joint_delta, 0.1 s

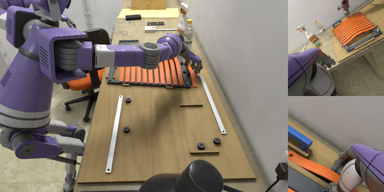R joints 109 30 -86 53 47 -68 75, 719 -301 811, 0 0 -100, 73 -68 0, 28, tips 15 26 124, 24 68 125, 6 69 126, -10 40 66. L joints 100 125 -62 135 122 -54 -28, 303 357 986, 0 0 -100, -82 57 0, 96, tips 15 12 123, 21 -106 124, 4 -106 125, -13 -107 122. Torso joints 349. Base. Camera -215 -932 1479, 53 60 -61, 73 -68 -3

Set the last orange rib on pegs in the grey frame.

R500500500500500500500492t500504500i500496500m500494500r500500500 B500500500
